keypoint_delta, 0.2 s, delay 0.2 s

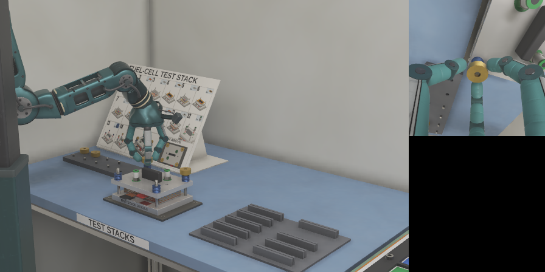R -154 550 1714, 0 100 0, -78 0 -63, 33, tips 0 -25 152, 21 12 152, -21 12 152. Base. Camera 641, 0 27 96, 100 0 0

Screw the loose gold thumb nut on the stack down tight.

R501500499464500524536500477t500499500i502501500m499501500 B500500500
